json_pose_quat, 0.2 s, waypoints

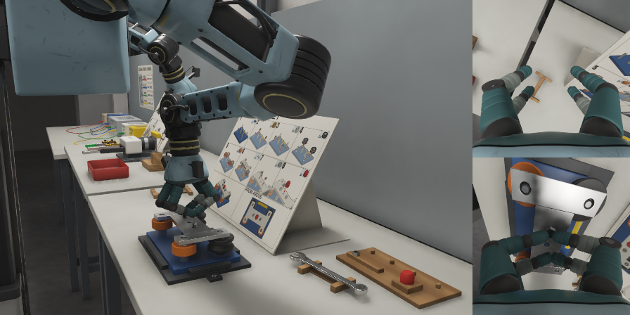R 250 43 65, 2 -8 -100, 97 23 0, 4, tips 19 -11 108, 19 9 108, -19 6 108, -19 -6 108. L 397 429 225, 43 20 -88, 42 -91 0, 56, tips 19 36 131, 19 -36 131, -19 -36 131, -19 36 131. Base. Camera -11 -735 353, 42 89 -19, 90 -43 0
{"right": {"position": [0.250, 0.043, 0.065], "rotation": [0.034, 0.621, 0.783, -0.026], "gripper": 0.004, "thumb": [0.019, -0.011, 0.108], "index": [0.019, 0.009, 0.108], "middle": [-0.019, 0.006, 0.108], "ring": [-0.019, -0.006, 0.108]}, "left": {"position": [0.397, 0.429, 0.225], "rotation": [0.053, -0.947, -0.211, -0.236], "gripper": 0.056, "thumb": [0.019, 0.036, 0.131], "index": [0.019, -0.036, 0.131], "middle": [-0.019, -0.036, 0.131], "ring": [-0.019, 0.036, 0.131]}, "base": [0.000, 0.000, 0.000]}

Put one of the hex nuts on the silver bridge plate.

{"right": {"position": [0.237, 0.044, 0.064], "rotation": [0.024, 0.840, 0.542, -0.037], "gripper": 0.001, "thumb": [0.019, -0.008, 0.106], "index": [0.019, 0.004, 0.104], "middle": [-0.019, 0.001, 0.105], "ring": [-0.019, -0.001, 0.105]}, "left": {"position": [0.397, 0.429, 0.224]}}
